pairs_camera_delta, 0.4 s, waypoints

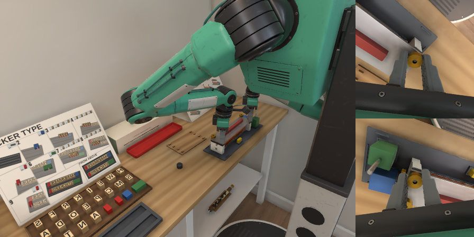R 368 -5 1209, 5 87 49, -24 49 -84, 21. L 197 91 1052, 5 87 49, -23 49 -84, 21. Base. Camera 694, -5 -87 -49

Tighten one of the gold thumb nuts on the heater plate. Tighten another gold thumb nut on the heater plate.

R: position x=-2 y=+1 z=-1 rotation rx=-0.8 ry=-16.4 rz=-9.0 grip=+12 | L: position x=+0 y=+1 z=-2 rotation rx=-0.9 ry=-15.9 rz=-9.0 grip=+12 | base forward=+0 left=+0 turn_left=+0.0
